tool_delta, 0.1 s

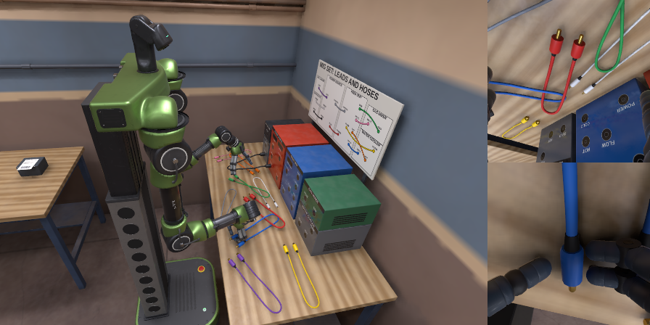R -2 1058 872, -10 99 -11, 67 -1 -74, 27, tips 0 -23 130, 12 21 131, -12 21 130. L 29 859 1212, 27 93 -26, 68 0 73, 126, tips 0 75 146, 12 -74 147, -12 -74 147. Base. Camera 1061, 2 56 83, 100 -4 0

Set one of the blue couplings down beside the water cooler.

R499500502500500500501t500499501i500499500m500500500 L500500500t500500500i500500500m500500500 B500500500
